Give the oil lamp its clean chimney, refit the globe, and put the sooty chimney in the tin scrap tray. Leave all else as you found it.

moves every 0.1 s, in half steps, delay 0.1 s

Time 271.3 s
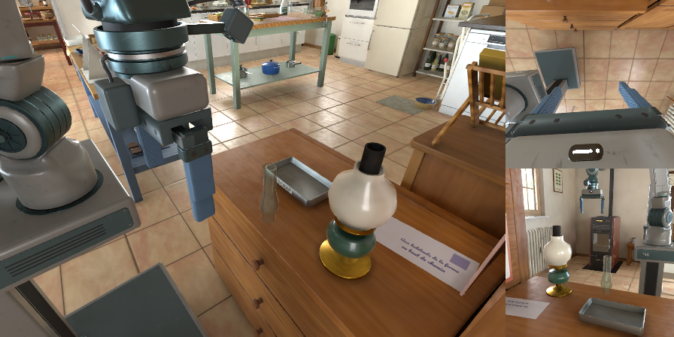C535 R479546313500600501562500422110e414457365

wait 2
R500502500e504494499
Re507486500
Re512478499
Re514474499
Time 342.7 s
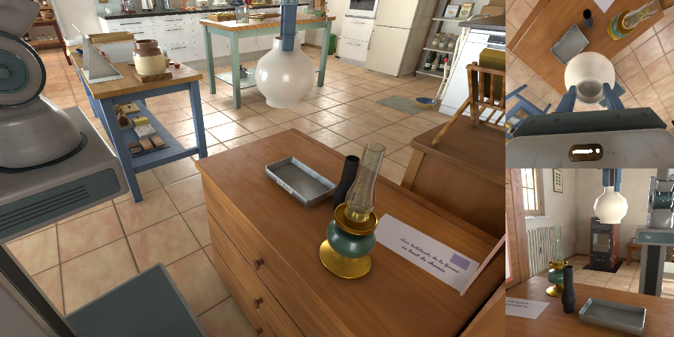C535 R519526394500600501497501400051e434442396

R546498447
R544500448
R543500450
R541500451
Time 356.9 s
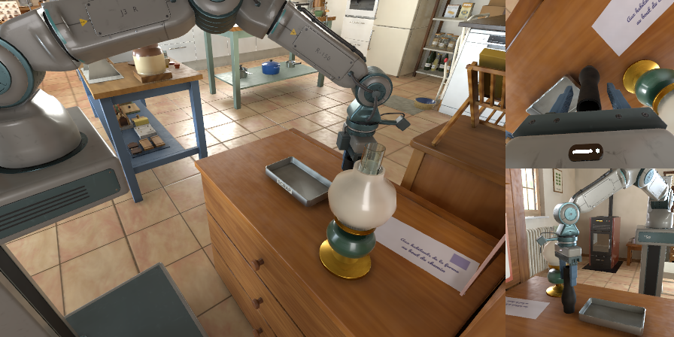C535 R563604393500600500497500400058e485505398

R500500500500500500493
hold
R500500500500500500493
hold
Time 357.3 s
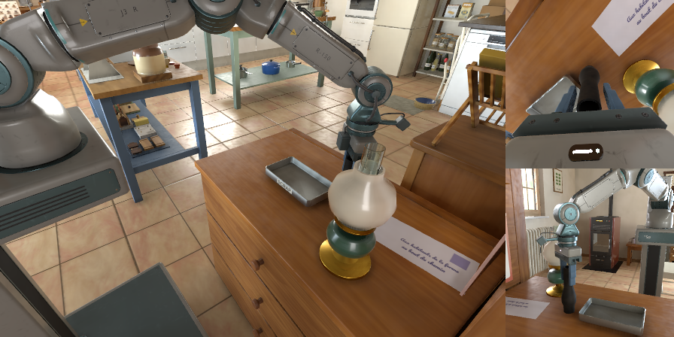C535 R563604393500600500497500400044e485505398

R500500500500500500493
hold
R500500500500500500493
hold
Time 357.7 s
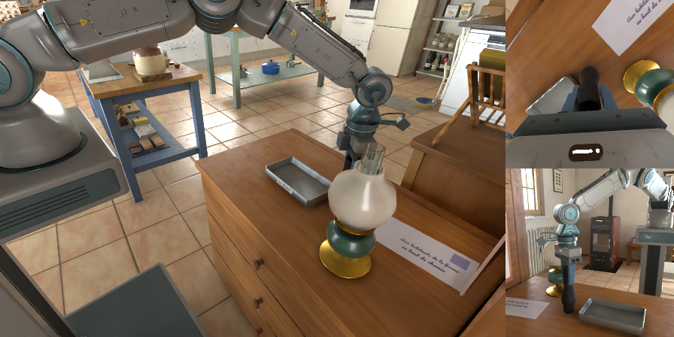C535 R563604393500600500497500400034e485505398

R499500498500500500493
hold
hold
R500500500500500500504
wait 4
R500498500
R500494500
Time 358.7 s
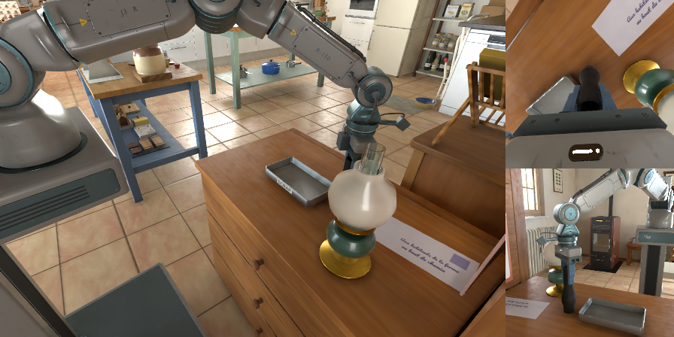C535 R563604393500600501497501400034e485505398

R500490500
R500486500
R498484501
R498480501
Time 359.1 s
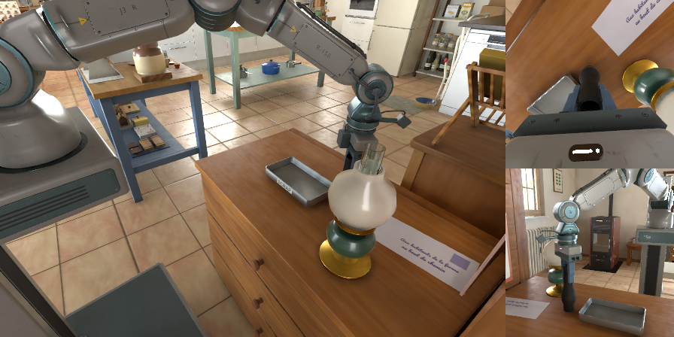C535 R563602393500600501497501400034e484504398

R500476500
R500472500
R501470502e493486507
R498468504
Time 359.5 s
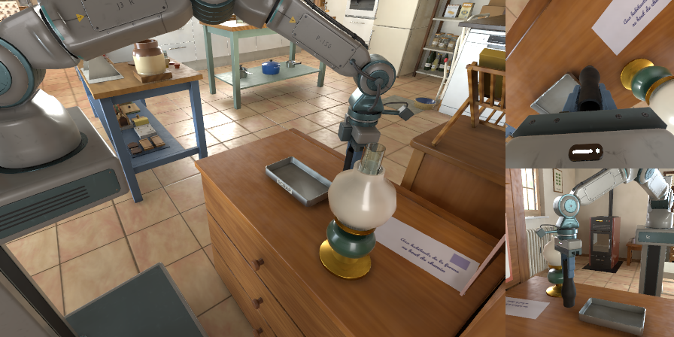C535 R563597393500600500497501400034e483501399

R495468506
R491466509
R486470518
R479480525
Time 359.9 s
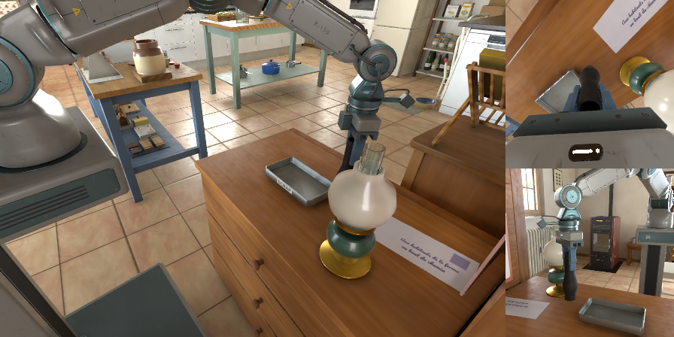C535 R562590394501600501497501400034e482497400

R473488532
R472494533
R470498534
R469500532
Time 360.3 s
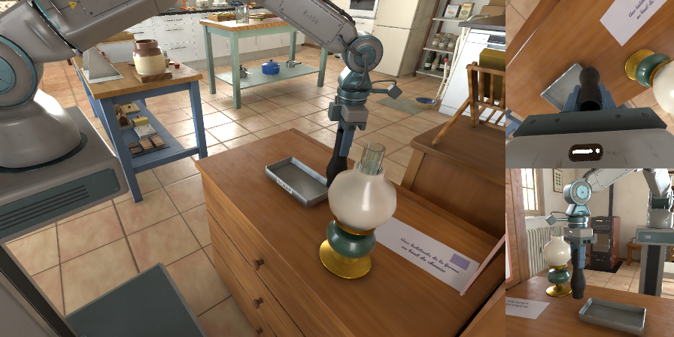C535 R556588401500600501497501400034e478491405

R470498534
R470496537
R470498537
R471500535
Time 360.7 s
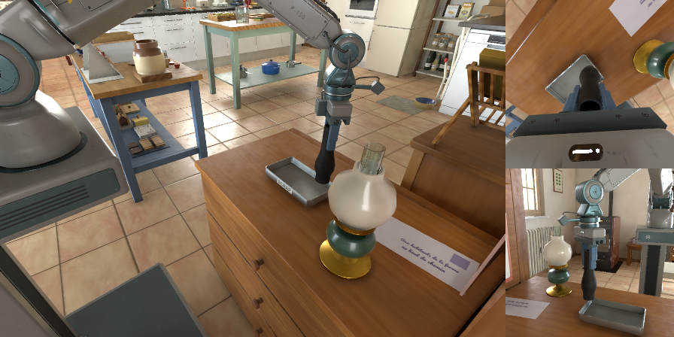C535 R550588408500600501497501400034e474487410

R471500535
R471500535
R471500535
R472502533e479492525
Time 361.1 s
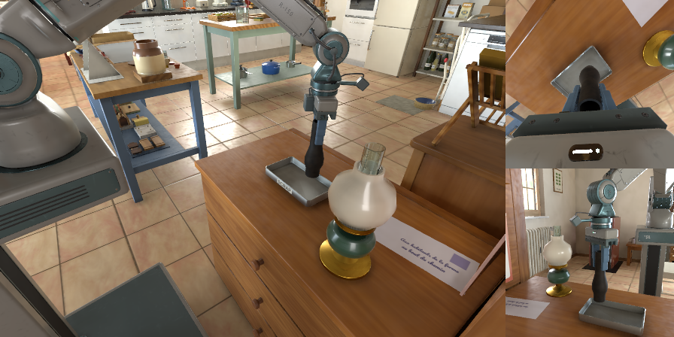C535 R544588415500600500497500400034e469484414

R473506532
R477512529
R482520523
R487528517
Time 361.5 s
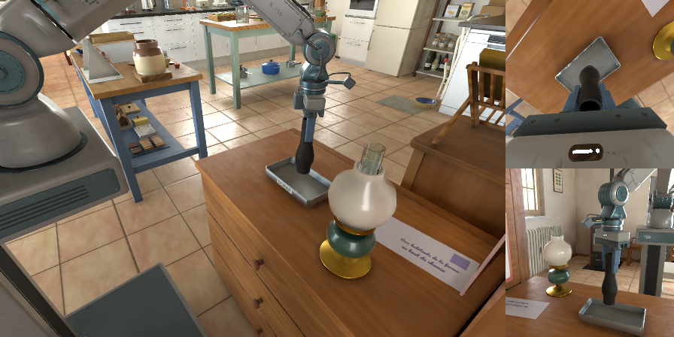C535 R539590422500600500497500400034e466483419

R494532509
R498530504
R500528500
R500528500
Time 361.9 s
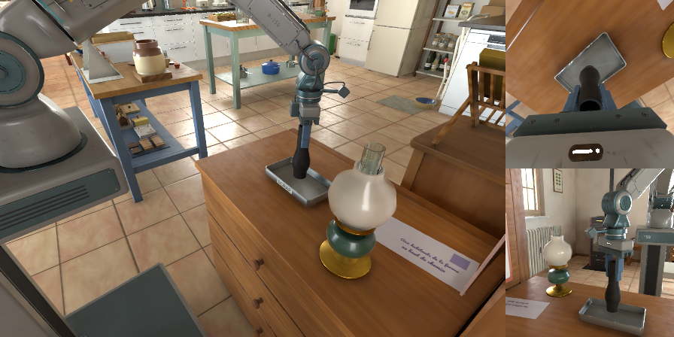C535 R538596423500600500497500400034e466486420

R500526500
R500520500
R500516500
R500512500
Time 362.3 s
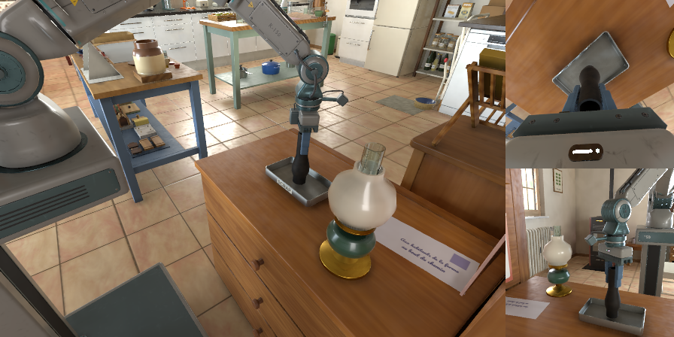C535 R538601423500600500497500400034e468489421

R500508500
R500504500
hold
hold
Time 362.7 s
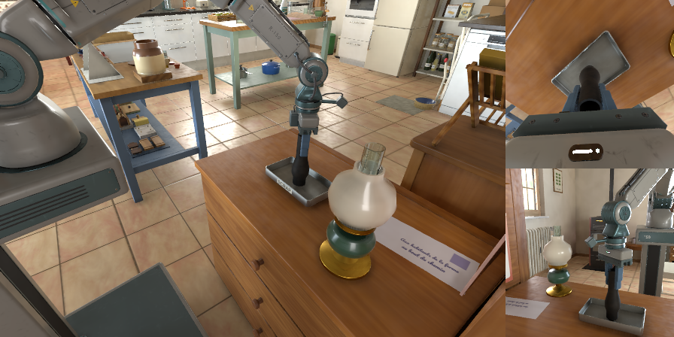C535 R538603423500600500497500400034e468490421

R500506500500500500540
R500506500500500500540
R500504500500500500540
R502498499500500500515
hold
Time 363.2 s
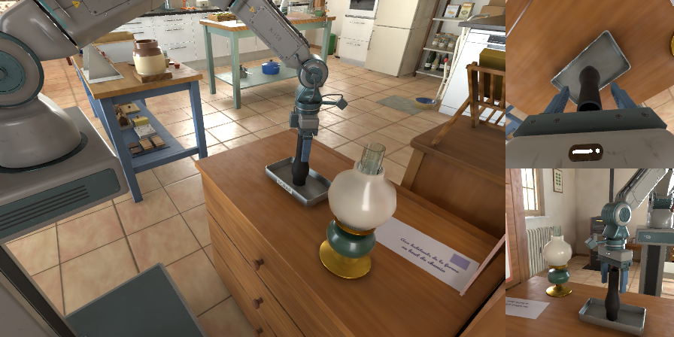C535 R538604424500600500497500400079e469491421

R500500500
hold
hold
hold
R500494500
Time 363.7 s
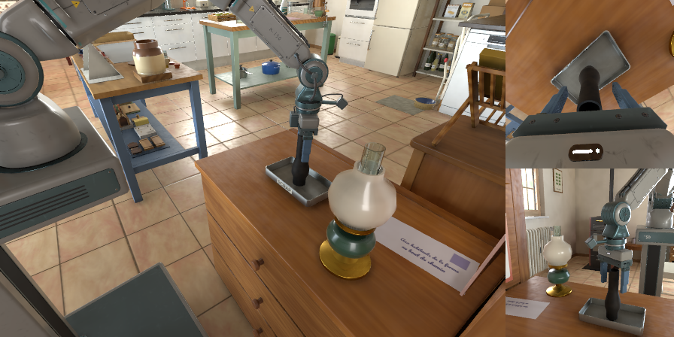C535 R538603423500600500497500400085e469491421

R500488500
R500478500
R500470500
R500460500
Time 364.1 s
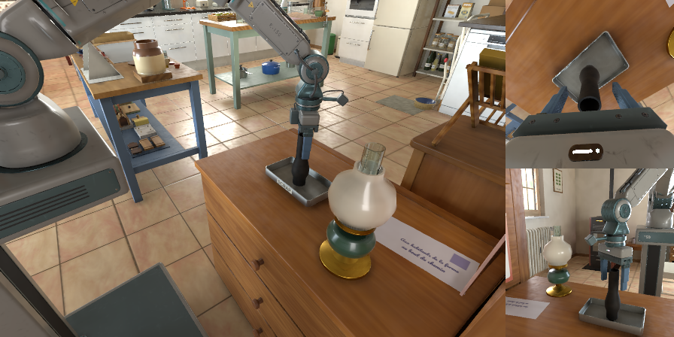C535 R538600424500600500497500400085e468489421

R497452500
R499444498
R499442498
R499436498e479466498
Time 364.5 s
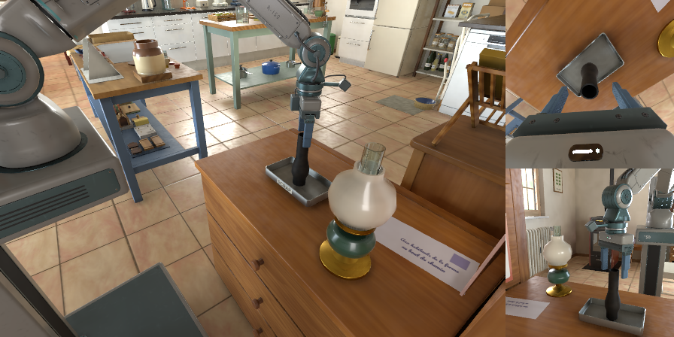C535 R538590423500600500497500400085e465483420

R495434496e476464498
R486432495e471456494
R474434492500500500500e465450493
R464442484
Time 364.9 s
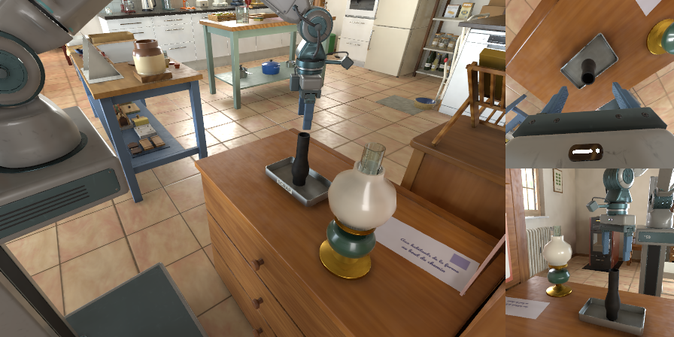C535 R536576423500600500497500400085e460475419

R453456480
R450468475
R448478473
R449484477
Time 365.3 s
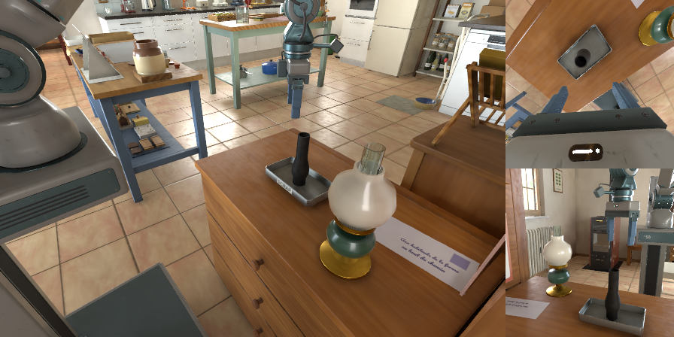C535 R526568418501600500497500400085e452464416

R453486480
R461486484
R468488486
R479490491
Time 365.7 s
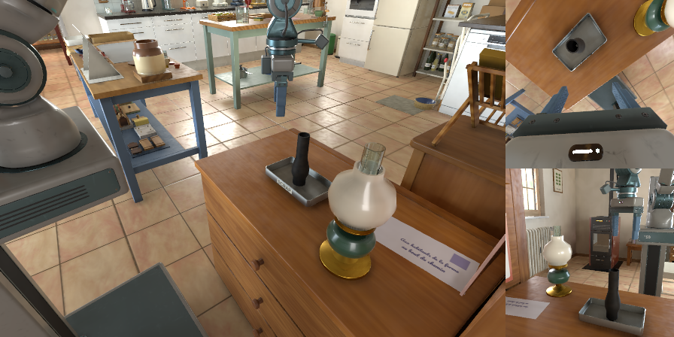C535 R517564414501600500497500400085e445457414

R486494495
hold
R499500498
hold
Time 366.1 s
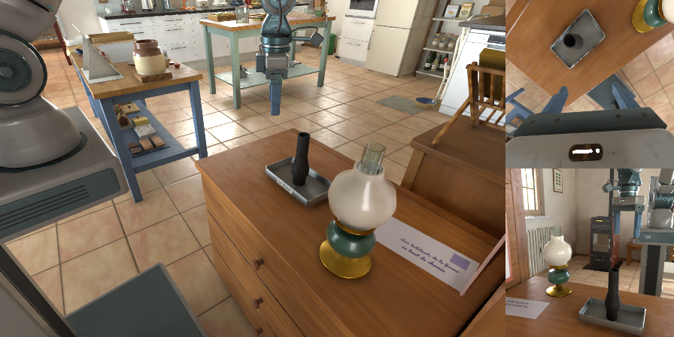C535 R515563413500600500497500400085e443454412

hold
hold
hold
hold
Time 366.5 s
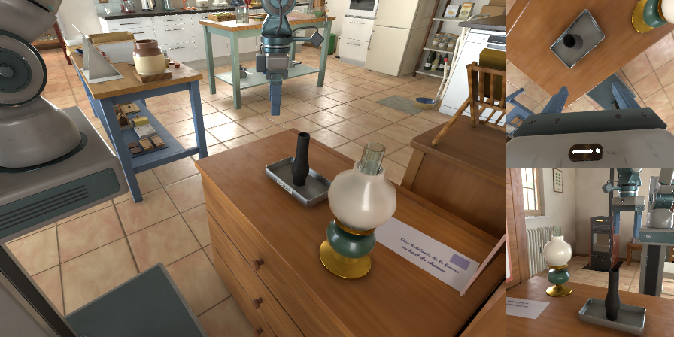C535 R515563413500600500497500400085e443454412

hold
hold
hold
hold
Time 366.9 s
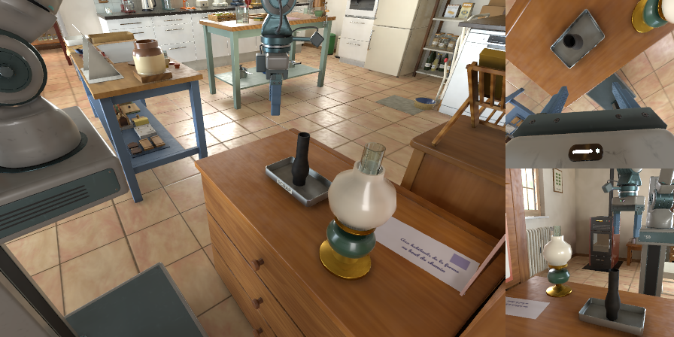C535 R515563413500600500497500400085e443454412

done
